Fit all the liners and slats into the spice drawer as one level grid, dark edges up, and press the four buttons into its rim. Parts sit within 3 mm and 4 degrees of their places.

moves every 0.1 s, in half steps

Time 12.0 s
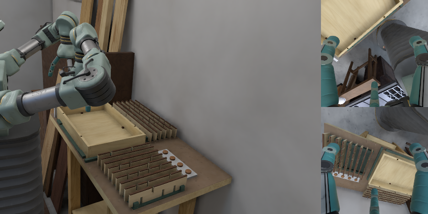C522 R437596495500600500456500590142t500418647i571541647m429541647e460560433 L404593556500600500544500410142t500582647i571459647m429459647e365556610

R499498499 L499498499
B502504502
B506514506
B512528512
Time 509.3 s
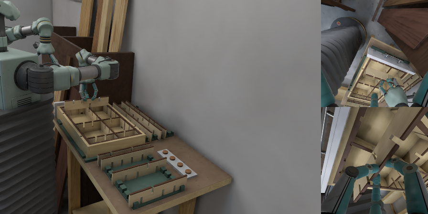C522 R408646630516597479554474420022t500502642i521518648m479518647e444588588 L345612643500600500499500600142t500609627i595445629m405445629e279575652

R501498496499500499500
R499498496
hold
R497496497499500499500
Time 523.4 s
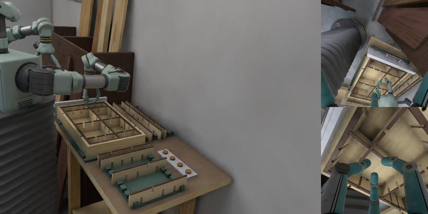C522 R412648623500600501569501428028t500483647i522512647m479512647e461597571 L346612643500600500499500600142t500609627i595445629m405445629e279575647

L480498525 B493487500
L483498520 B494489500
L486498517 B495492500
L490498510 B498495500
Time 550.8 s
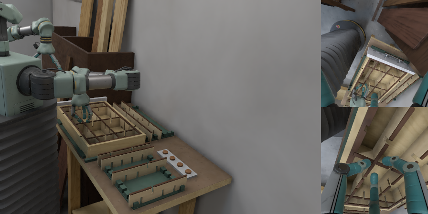C522 R415656579512599505582487556031t500483646i523513647m477513647e474589554 L346612643500600500499500600142t500609627i595445629m405445629e279575641

R514460491501508501500
R530460482501516504500
R551468472501528504500
R566480464501536507500
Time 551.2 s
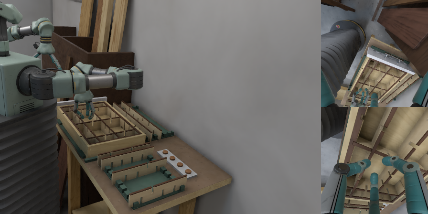C522 R419650577511599505586488550031t500483646i523513647m477513647e478586547 L346612643500600500499500600142t500609627i595445629m405445629e279575641

R573492460501542507500e548516390
R573496457501542507500
R573498460501542507500
R575494462501542507500
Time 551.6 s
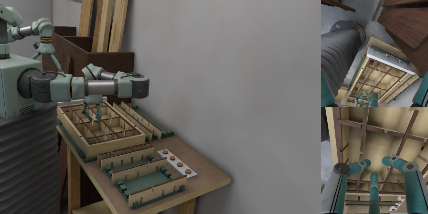C522 R433649569507600504597492524031t500483646i523513647m477513647e485588528 L346612643500600500499500600142t500609627i595445629m405445629e279576641

R575498464501544507500
R572500462500544508500
R568502457499544507500
R565500455499542504500
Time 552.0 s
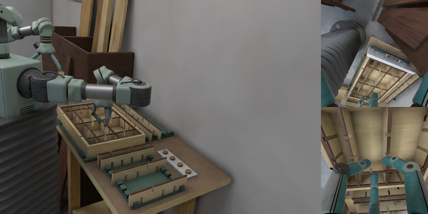C522 R446650563503600503600497499031t500483646i523513647m477513647e488590509 L346612643500600500499500600142t500609627i595445629m405445629e279575641

R556502449499542501500
R549504445497544500500
R545506441497544500500
R544506439496544499500
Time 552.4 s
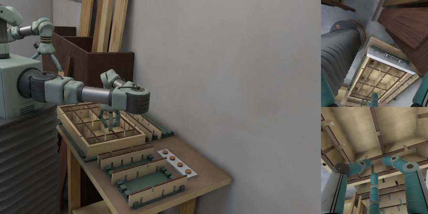C522 R454650555503600501597498476031t500483646i523513647m477513647e487591493 L346612643500600500499500600142t500609627i595445629m405445629e279575641

R542504438496542499500
R541504439497544497500
R541502439497544497500
R539500441497544497500
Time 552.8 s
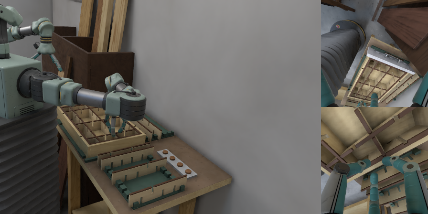C522 R462652543503600498586496450031t500483646i523513647m477513647e484592479 L346612643500600500499500600142t500609627i595445629m405445629e279575641

R539498441497542497500
R541498442497542497500
R542500441497542497500
R542502441496542496500
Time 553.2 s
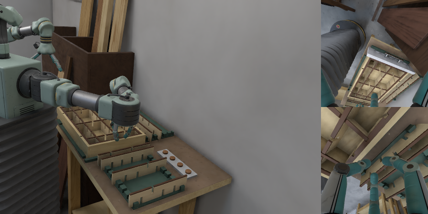C522 R469652533504600496571494430031t500483646i523513647m477513647e480592468 L346612643500600500499500600142t500609627i595445629m405445629e279575641

R538506442496540496500
R532512448497534497500
R521520465499524499500
R510524482
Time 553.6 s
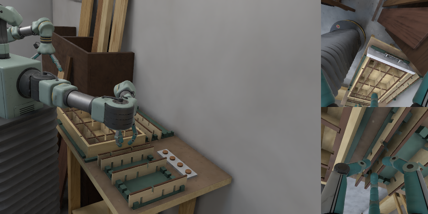C522 R475654525504600493557492418031t500483646i523513647m477513647e475592459 L346612643500600500499500600142t500609627i595445629m405445629e279575641

R500518494
hold
hold
R497498500
hold
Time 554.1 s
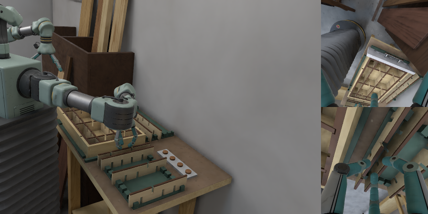C522 R475657525504600493556492418031t500483646i523513647m477513647e475592458 L346612643500600500499500600142t500609627i595445629m405445629e279575641

hold
hold
R499502499500500497500
R500506500
R501510501
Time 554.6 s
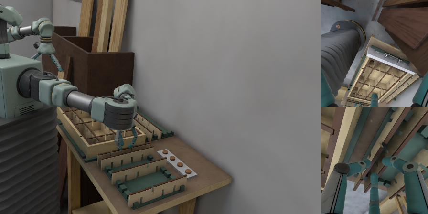C522 R475658525505600493556491418031t500483646i523513647m477513647e475592459 L346612643500600500499500600142t500609627i595445629m405445629e279575641

R500510503
R500512503
R499512501
R499512501
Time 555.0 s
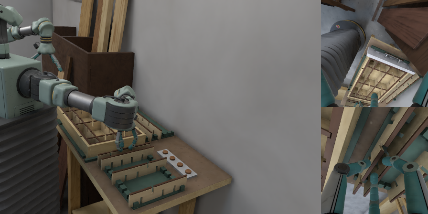C522 R476660525505600493556491418031t500483646i523513647m477513647e476592460 L346612643500600500499500600142t500609627i595445629m405445629e279575641

R499512499
R499510499
R497510497
R496506499
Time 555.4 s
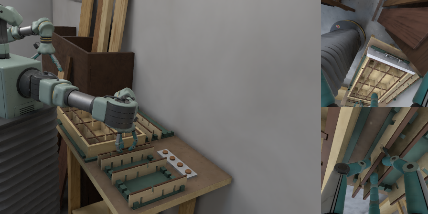C522 R476663525505600493556491417031t500483646i523513647m477513647e476592460 L346612643500600500499500600142t500609627i595445629m405445629e279575641

R496504501
hold
R497500500
hold
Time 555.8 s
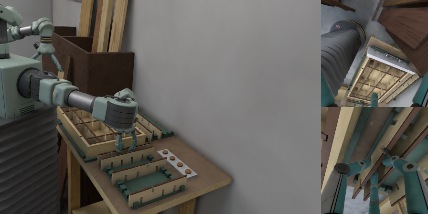C522 R476663526505600493556491418031t500483646i523513647m477513647e476592460 L346612643500600500499500600142t500609627i595445629m405445629e279575641

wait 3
R497496500
hold
R496494501
hold
hold
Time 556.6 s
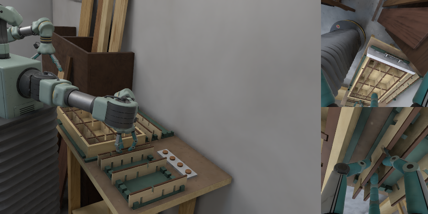C522 R475663526505600493556491417031t500483646i523513647m477513647e476592460 L346612643500600500499500600142t500609627i595445629m405445629e279575641

hold
Rt500506501
Rt500515497m500501499
Rt500515496
hold
